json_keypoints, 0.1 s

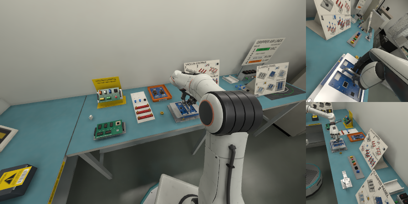R 690 109 97, 0 0 -100, 54 -84 0, 10, tips 21 50 176, 33 81 177, 8 81 177, -15 61 79, -31 59 72. Base. Head 18 42. Camera 21 183 667, 70 23 -67, 31 -95 0
{"arm": {"points": [689.6, 109.8, 216.9, 681.7, 122.1, 96.8, 698.1, 96.8, 96.9], "thumb": [21.4, 49.8, 175.7], "index": [33.0, 81.4, 176.9], "middle": [7.9, 81.2, 177.1], "ring": [-14.5, 61.0, 79.1], "little": [-31.2, 59.3, 71.7]}, "base": [0.0, 0.0, 0.000], "head": [0.316, 0.735]}

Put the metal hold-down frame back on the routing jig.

{"arm": {"points": [689.6, 109.6, 216.9, 678.5, 126.9, 96.8, 701.3, 91.8, 96.9], "thumb": [21.4, 41.3, 176.2], "index": [32.9, 90.4, 177.4], "middle": [7.9, 90.3, 177.7], "ring": [-14.6, 60.0, 81.1], "little": [-30.7, 56.9, 74.7]}, "base": [-0.1, 0.0, 0.000]}
